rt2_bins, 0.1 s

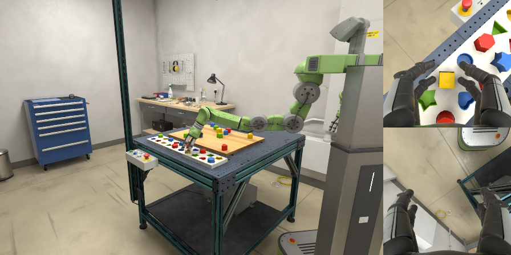R 451 -364 89, 0 0 -100, 0 100 0, 126, tips 18 -74 147, 18 74 147, -18 74 147, -18 -74 147. L 317 801 57, 7 50 -86, 99 -15 0, 45, tips 18 30 146, 18 -31 146, -18 -31 147, -18 31 146. Base. Camera -969 904 523, 96 -11 -25, -11 -99 -1

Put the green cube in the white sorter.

0 128 128 128 128 128 128 0 128 128 128 128 128 128 128 128 128 128 128 128 129 127 136 128 128 128 163 128 128 128 128 128 128 128 128 128 128 128 128 128 128 128
